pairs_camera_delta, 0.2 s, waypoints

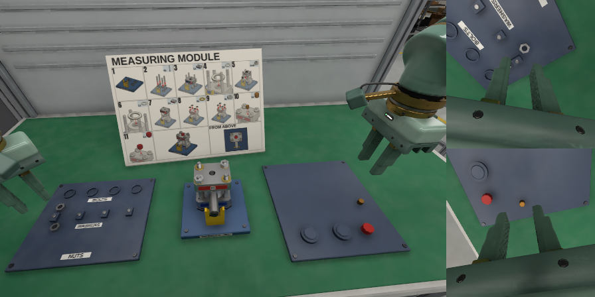R 294 26 406, 0 75 66, -8 -66 74, 30. L -356 96 382, 1 75 67, -66 51 -56, 25. Base. Camera 432, 0 -75 -67

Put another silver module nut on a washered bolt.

R: position x=+0 y=+0 z=+0 rotation rx=+0.0 ry=-0.1 rz=+0.0 | L: position x=-9 y=+26 z=+21 rotation rx=-0.1 ry=+1.6 rz=+2.2 | base forward=+0 left=+0 turn_left=+0.0
